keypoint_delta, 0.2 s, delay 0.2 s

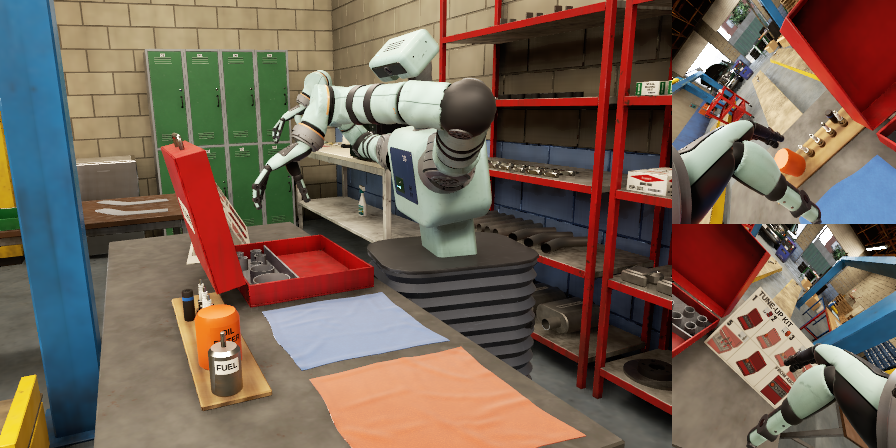R -149 112 1755, 0 100 0, -98 0 -18, 81, tips 13 -10 103, 18 89 104, 3 90 105. L -109 181 1016, 0 100 0, 91 0 41, 81, tips 13 10 103, 18 -89 104, 3 -90 105. Base. Camera 448, -1 22 97, 100 3 0

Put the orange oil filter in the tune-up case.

R500500500 L462532428497500505502500496 B500500500
